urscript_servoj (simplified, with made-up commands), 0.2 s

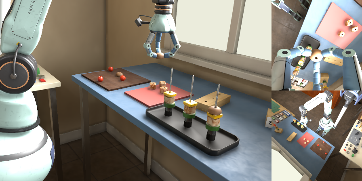R joints 7 5 94 2 71 -17, 433 -51 204, -1 0 -100, 99 17 -1, 30, tips 0 -24 132, 19 11 132, -20 11 132. Torso joints 190. Base. Camera -32 -816 405, 41 84 -35, 90 -43 3
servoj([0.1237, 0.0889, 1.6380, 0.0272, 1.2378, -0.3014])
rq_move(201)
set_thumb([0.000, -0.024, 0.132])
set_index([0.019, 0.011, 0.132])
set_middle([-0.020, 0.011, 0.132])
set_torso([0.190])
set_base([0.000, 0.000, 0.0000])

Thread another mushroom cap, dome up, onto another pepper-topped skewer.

servoj([0.2377, 0.1322, 1.5543, 0.0386, 1.2807, -0.4150])
rq_move(227)
set_thumb([0.000, -0.019, 0.129])
set_index([0.012, 0.006, 0.128])
set_middle([-0.013, 0.007, 0.128])
